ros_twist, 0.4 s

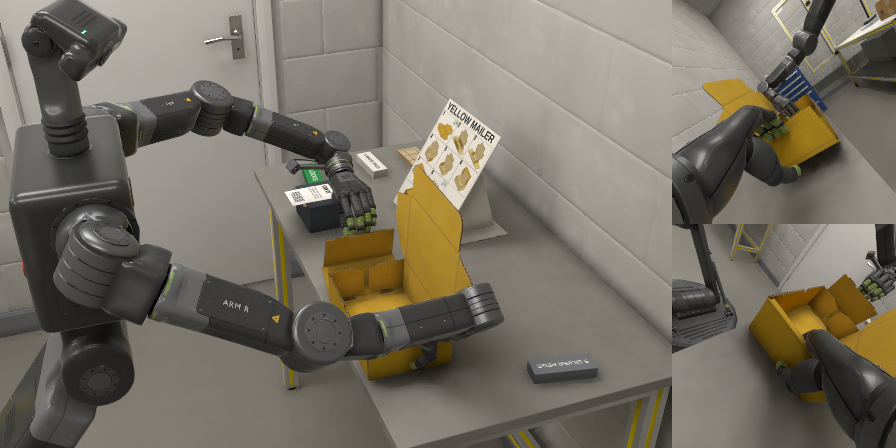R 533 -156 817, -3 4 -100, -40 92 5, 1, tips 22 54 117, 21 74 127, 2 65 126, -15 58 126, -30 93 108. L 516 195 914, -1 -55 -84, 2 84 -55, 58, tips 15 -10 124, 21 -83 125, 4 -83 125, -12 -83 122, -28 -86 110. Base. Camera 76 -1186 1802, 24 82 -51, 95 -30 -3

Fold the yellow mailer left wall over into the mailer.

right_twist: {linear: {x: 0.000, y: 0.000, z: 0.000}, angular: {x: 0.00, y: 0.00, z: 0.00}}
right_gripper: {position: 0.000}
right_thumb: {thumb_x: 0.000, thumb_y: 0.000, thumb_z: 0.000}
right_index: {index_x: 0.000, index_y: 0.000, index_z: 0.000}
right_middle: {middle_x: 0.000, middle_y: 0.000, middle_z: 0.000}
right_ring: {ring_x: 0.000, ring_y: 0.000, ring_z: 0.000}
right_little: {little_x: 0.000, little_y: 0.000, little_z: 0.000}
left_twist: {linear: {x: -0.001, y: -0.070, z: -0.043}, angular: {x: -0.26, y: 0.01, z: 0.02}}
left_gripper: {position: 0.057}
left_thumb: {thumb_x: 0.000, thumb_y: 0.000, thumb_z: 0.000}
left_index: {index_x: 0.000, index_y: 0.000, index_z: 0.000}
left_middle: {middle_x: 0.000, middle_y: 0.000, middle_z: 0.000}
left_ring: {ring_x: 0.000, ring_y: 0.000, ring_z: 0.000}
left_little: {little_x: 0.000, little_y: 0.000, little_z: 0.000}
cmd_vel: {linear: {x: 0.000, y: 0.000}, angular: {z: 0.000}}
